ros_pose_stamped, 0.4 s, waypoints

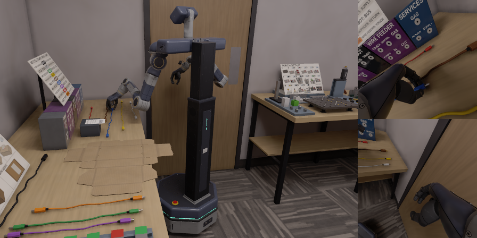R 381 -199 173, -4 21 -98, 98 17 0, 28, tips 15 25 124, 23 69 125, 6 68 125, -10 40 66, -21 39 60. L 491 343 25, 9 3 -100, -42 -91 -7, 10, tips 15 -34 124, 24 -57 125, 6 -59 126, -10 -41 57, -22 -42 52. Base. Camera -1286 1264 667, 69 -63 -35, -67 -74 2
right_pose: {position: {x: 0.3807, y: -0.1993, z: 0.1729}, orientation: {x: -0.639, y: -0.762, z: -0.067, w: 0.082}}
right_gripper: {position: 0.0284}
right_thumb: {thumb_x: 0.0152, thumb_y: 0.0254, thumb_z: 0.1239}
right_index: {index_x: 0.0234, index_y: 0.0692, index_z: 0.1250}
right_middle: {middle_x: 0.0060, middle_y: 0.0685, middle_z: 0.1247}
right_ring: {ring_x: -0.0097, ring_y: 0.0404, ring_z: 0.0661}
right_little: {little_x: -0.0213, little_y: 0.0392, little_z: 0.0599}
left_pose: {position: {x: 0.4909, y: 0.3428, z: 0.0251}, orientation: {x: -0.976, y: 0.214, z: -0.042, w: 0.026}}
left_gripper: {position: 0.0096}
left_thumb: {thumb_x: 0.0155, thumb_y: -0.0335, thumb_z: 0.1243}
left_index: {index_x: 0.0239, index_y: -0.0571, index_z: 0.1254}
left_middle: {middle_x: 0.0058, middle_y: -0.0590, middle_z: 0.1258}
left_ring: {ring_x: -0.0102, ring_y: -0.0413, ring_z: 0.0569}
left_little: {little_x: -0.0217, little_y: -0.0417, little_z: 0.0517}
base: {forward: 0.0000, left: 0.0000, turn_left: 0.000}

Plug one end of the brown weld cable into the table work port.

right_pose: {position: {x: 0.3800, y: -0.1987, z: 0.1732}, orientation: {x: -0.639, y: -0.762, z: -0.067, w: 0.082}}
right_gripper: {position: 0.0286}
right_thumb: {thumb_x: 0.0153, thumb_y: 0.0251, thumb_z: 0.1240}
right_ring: {ring_x: -0.0098, ring_y: 0.0404, ring_z: 0.0653}
right_little: {little_x: -0.0211, little_y: 0.0392, little_z: 0.0600}
left_pose: {position: {x: 0.5414, y: 0.3045, z: 0.0579}, orientation: {x: -0.975, y: 0.215, z: -0.042, w: 0.030}}
left_gripper: {position: 0.0000}
left_thumb: {thumb_x: 0.0174, thumb_y: -0.0550, thumb_z: 0.1167}
left_index: {index_x: 0.0218, index_y: -0.0468, index_z: 0.1216}
left_middle: {middle_x: 0.0054, middle_y: -0.0489, middle_z: 0.1214}
left_ring: {ring_x: -0.0095, ring_y: -0.0405, ring_z: 0.0573}
left_little: {little_x: -0.0213, little_y: -0.0417, little_z: 0.0515}
